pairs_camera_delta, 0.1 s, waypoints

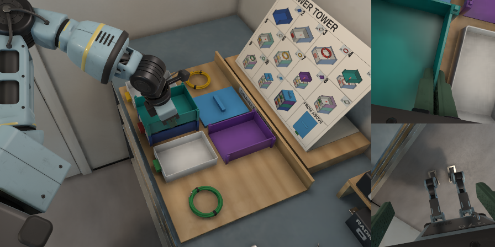R -100 266 372, 0 63 78, -25 76 -61, 110. L -39 -6 922, 23 53 82, 38 72 -57, 3. Camera 1644, 0 -63 -78

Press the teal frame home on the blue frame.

R: position x=+0 y=+0 z=+0 rotation rx=+0.0 ry=+0.4 rz=+0.5 | L: position x=+0 y=+3 z=+3 rotation rx=+0.0 ry=-0.2 rz=-0.6 grip=-3
